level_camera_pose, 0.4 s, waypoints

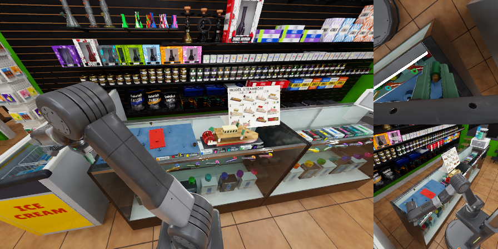R -501 532 418, 0 100 0, -93 0 36, 13. Head 4 36. Camera 579, 0 59 81, 100 0 0
R375633354500600500407500536013 E500500

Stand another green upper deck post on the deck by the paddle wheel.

R378628356501600500407500536006 E501500
